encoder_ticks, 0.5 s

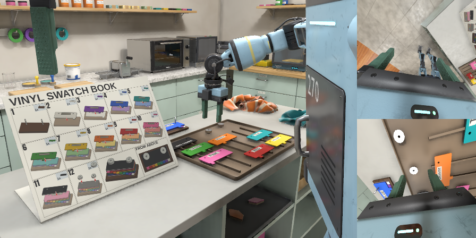R joints 98 90 -111 96 -92 70 -50, 321 -584 74, 0 0 -100, -83 55 0, 58. L joints -26 143 38 92 132 -82 31, 451 301 385, 0 0 -100, 0 -100 0, 110. Torso joints 518. Base. Camera 230 570 434, 18 -94 -30, -98 -19 0
3164,3073,783,3139,997,2841,1478,58,1750,3672,2479,3090,3548,1120,2397,110,518,0,0,2048

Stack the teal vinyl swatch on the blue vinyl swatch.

3158,3304,761,3340,918,2839,1456,58,1747,3673,2479,3090,3548,1120,2397,110,519,0,0,2048
